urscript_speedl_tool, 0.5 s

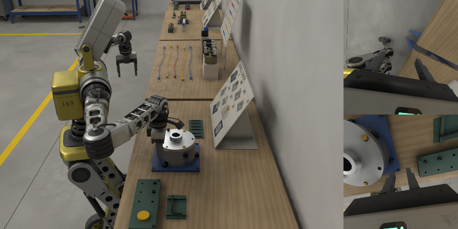R -65 802 1150, 0 100 0, -6 0 -100, 30. L -260 748 1821, 0 100 0, 98 0 17, 80. Base. Camera 912, -1 48 87, 100 2 0

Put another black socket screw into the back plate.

speedl(in_tool([-0.028, 0.219, 0.071, 0.00, 0.00, 0.00]), a=5) # right
rq_move(185) # right
speedl(in_tool([0.000, 0.000, 0.000, 0.00, 0.00, 0.00]), a=5) # left
rq_move(69) # left
set_base([0.000, 0.000, 0.000])
